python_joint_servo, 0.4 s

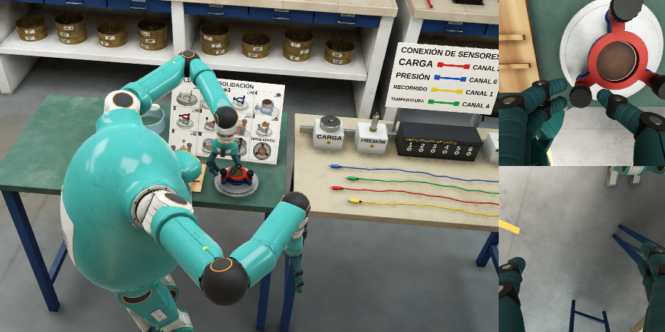R joints 65 111 -54 130 107 -81 -52, 297 -383 162, 0 0 -100, 0 100 0, 126, tips 0 -75 146, 12 74 147, -12 74 147. L joints 90 55 -77 128 -89 85 58, 321 112 87, -2 3 -100, 83 -55 -3, 33, tips 0 26 146, 12 -24 147, -12 -25 146. Torso joints 485. Base. Camera -185 -1083 1260, 34 67 -66, 91 -42 4
right.servo_j([1.130, 1.931, -0.943, 2.267, 1.872, -1.413, -0.904])
right.gripper.move(0.126)
right.move_thumb(0.000, -0.075, 0.146)
right.move_index(0.012, 0.074, 0.147)
right.move_middle(-0.012, 0.074, 0.147)
left.servo_j([1.567, 0.957, -1.346, 2.229, -1.553, 1.477, 1.012])
left.gripper.move(0.033)
left.move_thumb(0.000, 0.026, 0.146)
left.move_index(0.012, -0.024, 0.147)
left.move_middle(-0.012, -0.025, 0.146)
torso.move(0.485)
base.move(0.000, 0.000, 0.000)

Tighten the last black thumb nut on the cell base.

left.servo_j([1.565, 0.978, -1.349, 2.224, -1.537, 1.451, 1.836])
